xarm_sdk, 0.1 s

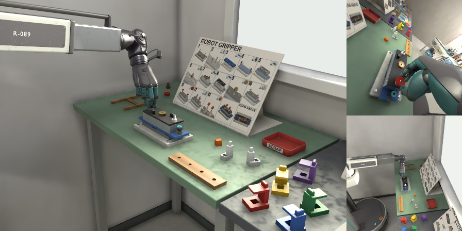R 636 -145 94, 0 0 -100, -54 -84 1, 14, tips 7 33 120, 24 64 122, 6 60 121, -8 28 66, -16 30 58. Base. Camera -277 -894 529, 75 54 -38, 58 -81 0
arm.set_servo_cartesian([636.4, -145.4, 93.8, 179.6, 0.1, -32.7])
arm.set_gripper_position(126)
arm.move_thumb(7.0, 32.8, 120.3)
arm.move_index(23.8, 63.6, 122.5)
arm.move_middle(5.9, 59.8, 121.0)
arm.move_ring(-7.6, 28.2, 66.1)
arm.move_little(-16.5, 30.3, 57.7)
base.move(0.0, 0.0, 0.0)

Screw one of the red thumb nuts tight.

arm.set_servo_cartesian([639.8, -146.5, 94.0, 179.9, 0.1, -32.5])
arm.set_gripper_position(0)
arm.move_thumb(14.4, 38.8, 118.7)
arm.move_index(22.8, 59.6, 121.4)
arm.move_middle(5.8, 58.1, 120.5)
arm.move_ring(-7.7, 28.0, 64.7)
arm.move_little(-16.1, 30.6, 58.0)
base.move(0.2, -0.1, 0.0)
